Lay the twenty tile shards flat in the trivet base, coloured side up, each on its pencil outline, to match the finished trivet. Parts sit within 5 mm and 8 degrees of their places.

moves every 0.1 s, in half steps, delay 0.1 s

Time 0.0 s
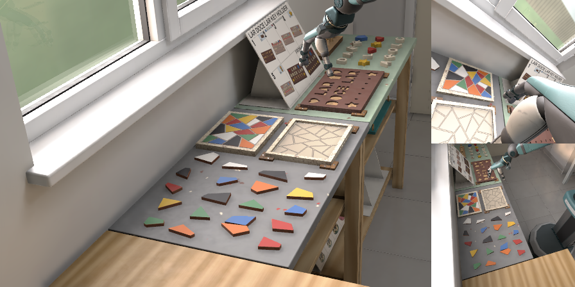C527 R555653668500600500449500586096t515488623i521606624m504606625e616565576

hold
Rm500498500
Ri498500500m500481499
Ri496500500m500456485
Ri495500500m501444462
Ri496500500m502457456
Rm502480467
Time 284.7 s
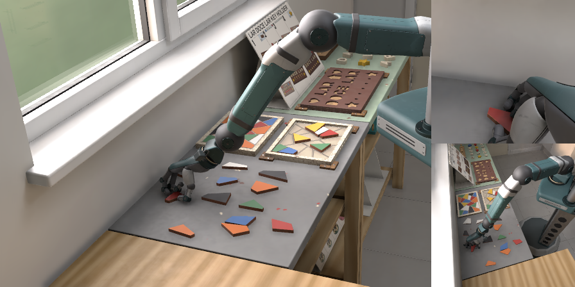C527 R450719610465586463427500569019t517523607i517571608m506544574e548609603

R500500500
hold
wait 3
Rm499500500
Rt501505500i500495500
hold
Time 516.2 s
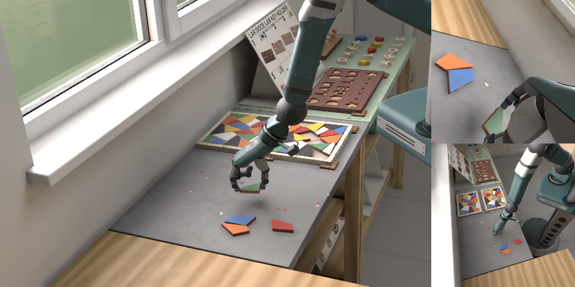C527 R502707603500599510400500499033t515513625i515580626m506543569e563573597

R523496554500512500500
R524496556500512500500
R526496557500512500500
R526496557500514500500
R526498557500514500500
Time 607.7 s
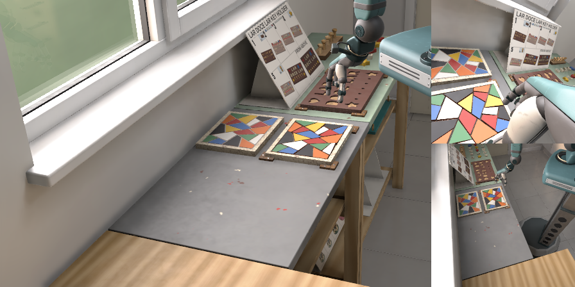C527 R569677672481596482479514597051t515502624i515592625m507544574e594535648

hold
hold
hold
hold
hold
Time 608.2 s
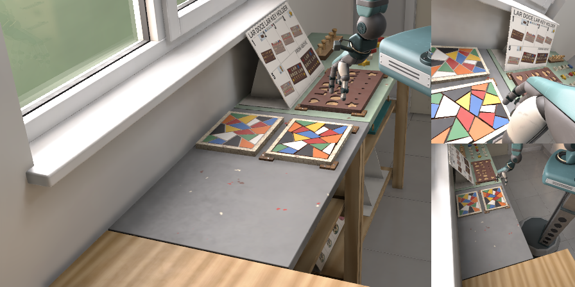C527 R571676672481596481480515597051t515502624i515592625m507544574e595534648

hold
hold
hold
hold
hold
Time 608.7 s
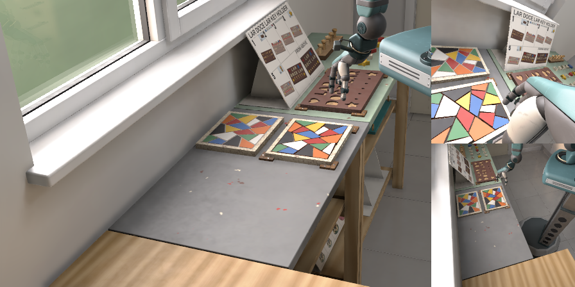C527 R571676672481596481480515597051t515502624i515592625m507544574e595534648

done
